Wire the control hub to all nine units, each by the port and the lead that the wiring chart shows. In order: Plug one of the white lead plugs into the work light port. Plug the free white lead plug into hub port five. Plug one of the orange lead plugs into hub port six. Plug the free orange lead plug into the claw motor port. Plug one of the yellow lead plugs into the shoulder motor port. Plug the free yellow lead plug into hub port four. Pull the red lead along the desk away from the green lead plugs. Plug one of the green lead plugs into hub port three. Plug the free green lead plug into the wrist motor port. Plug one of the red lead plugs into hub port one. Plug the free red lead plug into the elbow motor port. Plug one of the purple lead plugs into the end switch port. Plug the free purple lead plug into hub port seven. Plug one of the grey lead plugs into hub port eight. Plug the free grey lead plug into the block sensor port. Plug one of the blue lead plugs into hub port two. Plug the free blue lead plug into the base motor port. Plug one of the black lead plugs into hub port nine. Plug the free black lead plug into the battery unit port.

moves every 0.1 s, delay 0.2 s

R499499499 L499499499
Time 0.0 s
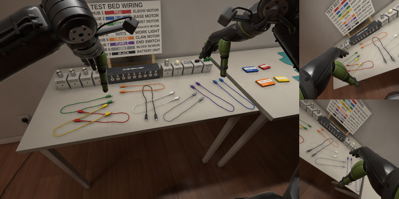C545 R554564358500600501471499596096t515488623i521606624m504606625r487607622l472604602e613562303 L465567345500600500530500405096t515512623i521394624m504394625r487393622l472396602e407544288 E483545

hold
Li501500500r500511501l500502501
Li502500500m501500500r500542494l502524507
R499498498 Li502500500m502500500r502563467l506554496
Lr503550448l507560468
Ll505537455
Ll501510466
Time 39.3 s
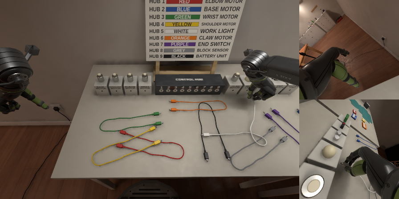C552 R621629357500600501599500485005t514536625i524557626m506557625r490543556l478542551e616555291 L395603324500600503600500500096t515512623i523394624m506394625r490460566l479461560e373538265 E500552

R500499504
R500499502
R500499501
R500499502
hold
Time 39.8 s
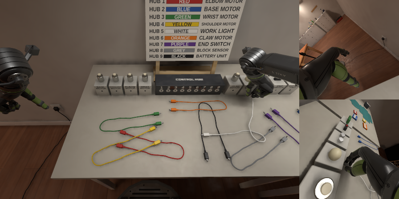C552 R621629360500600501599500484005t514536625i524557626m506557625r490543556l478542551e614555293 L395603324500600503600500500096t515512623i523394624m506394625r490460566l479461560e373538265 E500552

R500499501
R500499502
R500499502
hold
R500498501
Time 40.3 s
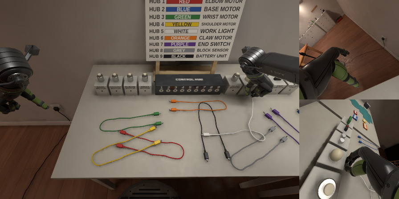C552 R621629361500600501599500484005t514537625i524557626m506557625r490543556l478542551e613555294 L395603324500600503600500500096t515512623i523394624m506394625r490460566l479461560e373538265 E500552

hold
hold
R499498502500503500500
R498498504499506500500
R497499505499506500500
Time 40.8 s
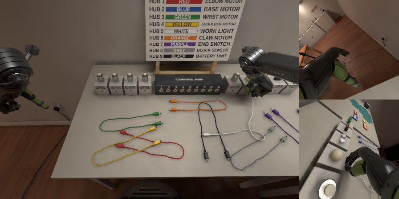C552 R621629361500600501599500484005t513537625i524557626m506557625r490543556l478542551e612555295 L395603324500600503600500500096t515512623i523394624m506394625r490460566l479461560e373538265 E500552

R497498505500504500500
R498498506
R498498506
R498498507
R498498508
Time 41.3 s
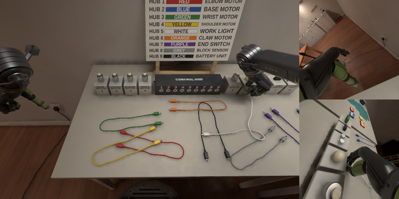C552 R621629363500600499597499476005t512537624i524557626m506558625r490543556l478542551e609556298 L395603324500600504600500500096t515512623i523394624m506394625r490460566l479461560e373538266 E500552

R497498508
R497498509
hold
R496498508
hold
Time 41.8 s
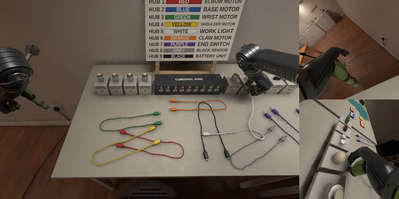C551 R621629364501600498597499476005t510538624i524557626m506559626r490543556l478542551e608557300 L395603324500600504600500500096t515512623i523394624m506394625r490460566l479461560e373538266 E500552

hold
hold
hold
R498498502502497501500
R499499499503494501500
R500499497502494500500
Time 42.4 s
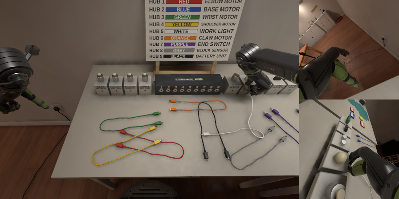C552 R621629364500600499597500477005t511538624i524557626m506559626r490543556l478542551e608557299 L395603324500600504600500500096t515512623i523394624m506394625r490460566l479461560e373538266 E500552

R500498497501494500500
R500499497
hold
hold
hold
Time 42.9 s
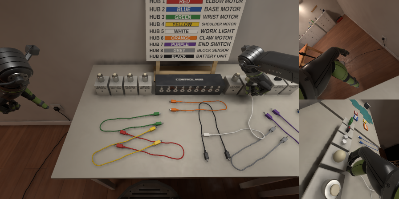C552 R621629363500600501599500484005t513538624i525558626m507558625r490543556l478542551e612556295 L395603324500600503600500500096t515512623i523394624m506394625r490460566l479461560e373538265 E500552

hold
R500498499t505528488i496484494
R500498500t503518492i497490496m499491495r500499502l500499501
Rt502502498i499501499m500501499r500498506l501498505
Rt502492500i500508500m500507500r500499506l501497506
Rt502491500i500508499m500508500r500499504l501499507
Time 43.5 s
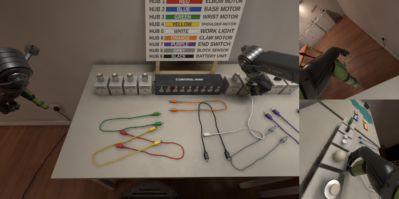C552 R621629363500600501599500484006t513537624i524558626m506558625r490542557l478541551e612556295 L395603324500600503600500500096t515512623i523394624m506394625r490460566l479461560e373538265 E500552

R501497500t501491501r500500502l500500504
R500491500t500496500i500502500m500502500r500500502l500500503
R500485499r500500502l500500501
R500480494t500501500i500499500r500500502
R500477489
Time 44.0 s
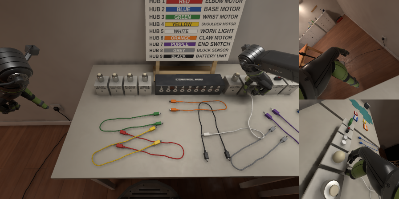C552 R621625363500600501599500484024t515527624i524566625m506566625r490541564l479539559e612554295 L395603324500600503600500500096t515512623i523394624m506394625r490460566l479461560e373538265 E500552

R500477480r500499501
R501478472r500499501
R501482470e518490476
R500487472e515492478
R500491476
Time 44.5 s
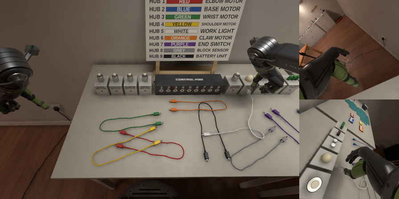C552 R621615353500600502599500485022t515528624i524565625m506566625r490540566l479539559e621548285 L395603324500600503600500500096t515512623i523394624m506394625r490460566l479461560e373538265 E500552

R500493482
R500496489
hold
hold
hold
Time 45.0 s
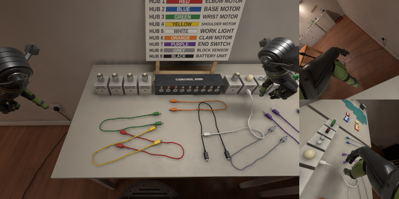C552 R621611344500600501599500485022t515528624i524565625m506566625r490540566l479539559e625547278 L395603324500600503600500500096t515512623i523394624m506394625r490460566l479461560e373538265 E500552

B500504500
B499515500
B499530500
B498542500
B498546500
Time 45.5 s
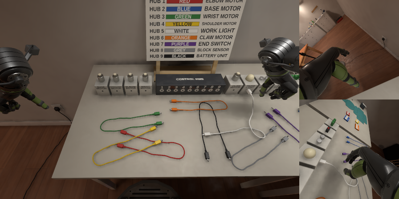C552 R620612344499600501599501484022t515528624i524565625m506566625r490540566l479539559e622547278 L393602324499600503600501500096t515512623i523394624m506394625r490460566l479461560e370538265 E500552

B498543500
B499532500
B499517500
hold
hold
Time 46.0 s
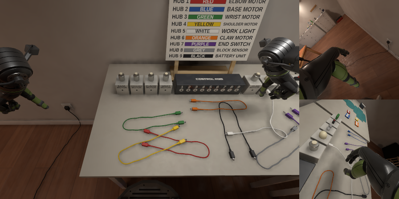C552 R623610344501600501599499484022t515528624i524565625m506566625r490540566l479539559e628547278 L396604324501600503600499500096t515512623i523394624m506394625r490460566l479461560e377538265 E500552

hold
hold
hold
hold
hold
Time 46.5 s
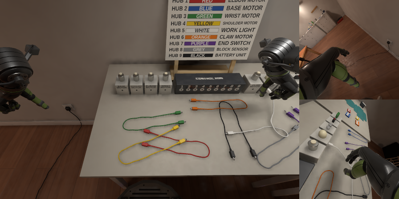C552 R621611344500600501599500484022t515528624i524565625m506566625r490540566l479539559e625547279 L395603324500600503600500500096t515512623i523394624m506394625r490460566l479461560e373538265 E500552

hold
R500500498
R494500494500499500500
R488500488500497500500
R484500484500489500500
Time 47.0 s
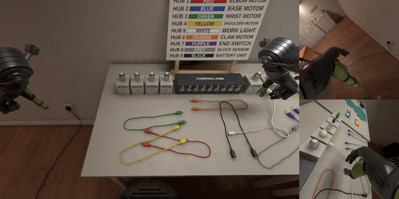C552 R621611344500600501599500485022t515528624i524565625m506566625r490540566l479539559e625547278 L395603324500600503600500500096t515512623i523394624m506394625r490460566l479461560e373538265 E500552

R482501482500480500500
R481502481501473500500
R481502480501468501500
R481502480500465501500
R481502481500464500500
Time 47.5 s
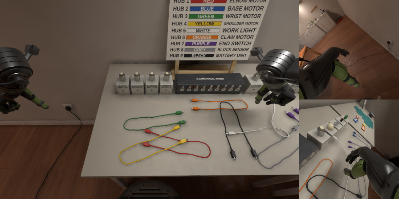C552 R611612335500600502598500519022t515528624i524565625m506566625r490540566l479539559e631549266 L395603324500600503600500500096t515512623i523394624m506394625r490460566l479461560e373538265 E500552

R481502481500464500500
R481503481500464501500
R481504482500464501500
R482506482501464501500
R483509483501466501500
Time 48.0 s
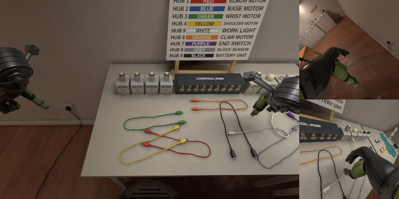C552 R600614324499600501558500581022t515528624i524565625m506566625r490540566l479539559e636554246 L395603324500600503600500500096t515512623i523394624m506394625r490460566l479461560e373538265 E500552

R484511484500468501500
R486513486500472501500e498507474
R489515489500476501500
R493516493500482501500
R496517494500487501500
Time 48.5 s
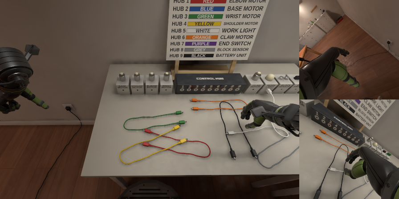C552 R592620317497600501509499600022t515528624i524565625m506566625r490540566l479539559e635557231 L395603324500600503600500500096t515512623i523394624m506394625r490460566l479461560e373538265 E500552

R498515497500493501500
R499512499
hold
R500501499
hold
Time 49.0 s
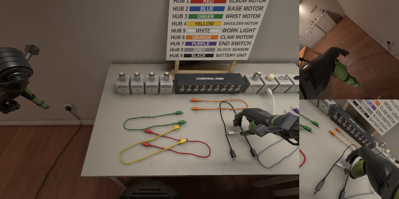C552 R590628315496600500492499600022t515528624i524565625m506566625r490540566l479539559e635557231 L395603324500600503600500500096t515512623i523394624m506394625r490460566l479461560e373538265 E500552

hold
R497504500
R494509500
R494513500500499500500
R495514500
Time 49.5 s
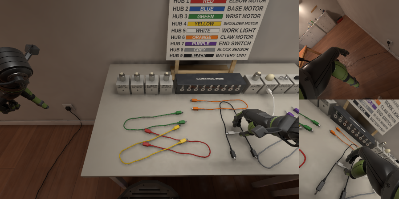C552 R589630315496600500493499600022t515528624i524565625m506566625r490540566l479539559e635557233 L395603324500600504600500500096t515512623i523394624m506394625r490460566l479461560e373538265 E500552

R497512500
R499508499
hold
hold
hold
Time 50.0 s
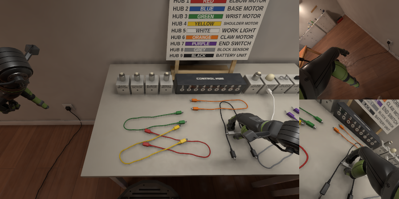C552 R587636315496600500492499600022t515528624i524565625m506566625r490540566l479539559e636557236 L395603324500600503600500500096t515512623i523394624m506394625r490460566l479461560e373538265 E500552

R500500500
R500501500
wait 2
Rt500505500i500496500m500496500
R500500500
Rt500506500i500496500m500495500
R500501501t500506500i500496500m500495500
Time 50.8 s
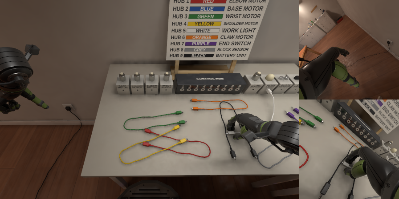C552 R587636315496600500492500600017t515530625i524562625m506563625r490540566l479539559e636557237 L395603324500600504600500500096t515512623i523394624m506394625r490460566l479461560e373538266 E500552

Rt500505500i500496500m500495500
Rt500507499i500495500m500495500
Rt500503499i500495500m500495500
Rt501509497i499498499m500498498
Rt502520493i498494497m499494496r500501498l500501498
